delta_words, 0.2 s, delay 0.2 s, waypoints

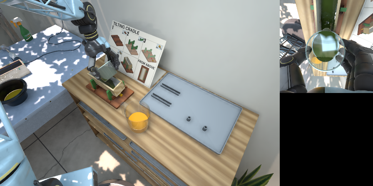R -199 553 613, 17 98 -12, 63 -1 78, 87, tips 0 -59 176, 30 47 178, 0 52 178, -30 44 178. Base. Camera 756, -3 78 63, 100 4 0

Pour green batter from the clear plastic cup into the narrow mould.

R up 1 tipaway 0 close 15t500508500i500493499m500496500r500494499 B500500500
